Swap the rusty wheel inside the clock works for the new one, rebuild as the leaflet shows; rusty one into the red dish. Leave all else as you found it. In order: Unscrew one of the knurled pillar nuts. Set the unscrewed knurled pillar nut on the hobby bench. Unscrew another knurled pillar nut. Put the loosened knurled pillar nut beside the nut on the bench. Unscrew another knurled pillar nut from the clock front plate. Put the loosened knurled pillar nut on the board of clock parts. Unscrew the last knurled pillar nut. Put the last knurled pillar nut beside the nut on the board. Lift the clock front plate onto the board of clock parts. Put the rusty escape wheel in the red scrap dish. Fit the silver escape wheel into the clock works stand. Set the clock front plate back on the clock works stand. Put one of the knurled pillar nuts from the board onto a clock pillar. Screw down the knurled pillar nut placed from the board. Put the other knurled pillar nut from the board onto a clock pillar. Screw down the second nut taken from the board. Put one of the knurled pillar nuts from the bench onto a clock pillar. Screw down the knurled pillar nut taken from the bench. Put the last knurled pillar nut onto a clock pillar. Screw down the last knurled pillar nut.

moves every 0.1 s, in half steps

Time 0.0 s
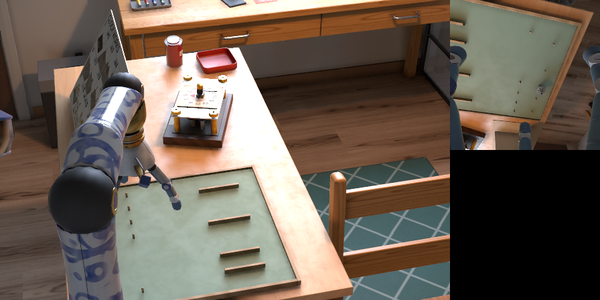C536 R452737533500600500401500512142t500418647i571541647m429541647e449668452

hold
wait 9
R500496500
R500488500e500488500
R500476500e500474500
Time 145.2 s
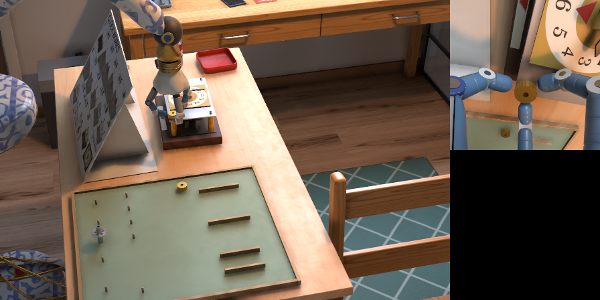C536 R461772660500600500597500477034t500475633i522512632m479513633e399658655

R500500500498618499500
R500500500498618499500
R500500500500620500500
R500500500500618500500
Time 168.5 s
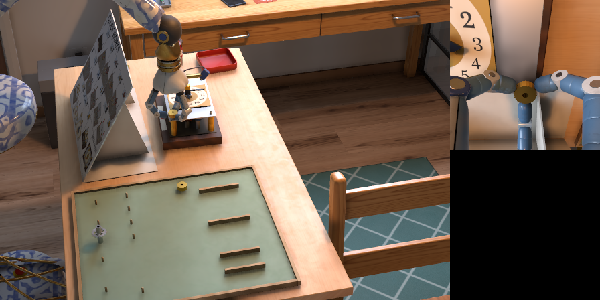C536 R461772660500600500470500405025t500480632i518510633m482510632e396661669

Rt500503500i495497500m504498500
Rt500503500i500500499m504498500
R500500500500492500500t500498500i500500499m504498500
R500500500500450500500t500501498i496498497m502499498
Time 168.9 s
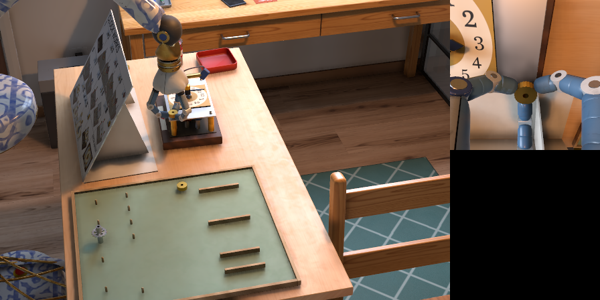C536 R461772660500600500476500403022t500481633i518510633m485509633e396661669

R500500500500406500500t500504497i491495495m506497496
R500500500500384500500t500507496i489493494m508496494
R500500500500380500500i489493494m510496494
R498498499500382500500t500506496i489493493m511496493
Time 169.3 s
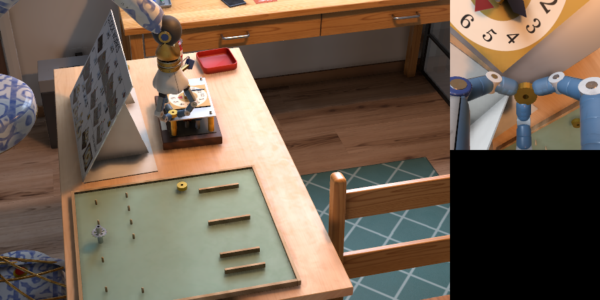C536 R461772660500600500558499419019t500483631i515510632m484507632e397659662

R498498499502380501500t500506496
R498498499502380501500i489492492
R498498499500380500500t500506497
R499498502500380500500
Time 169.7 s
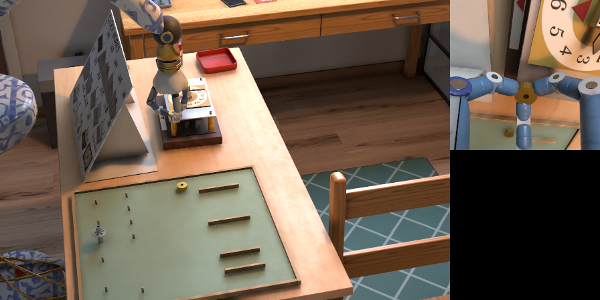C536 R461772660500600500600500495018t500483631i515510632m485507631e398657654

R499498502500382500500
R499498502500382500500
R499498502500382500500
R499498502500382500500
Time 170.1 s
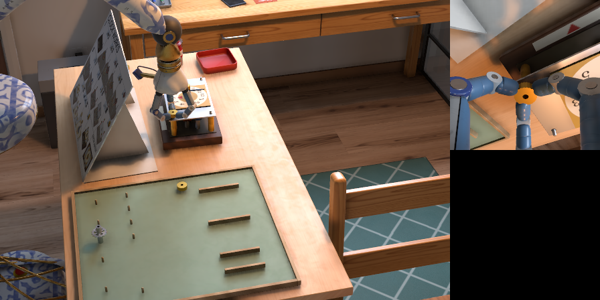C536 R461772660500600500566500575018t500483631i514510632m484506632e400657646

R497498500500380500500
R497498500500382500500
R497498500499380502500
R497500500499382502500m512498493
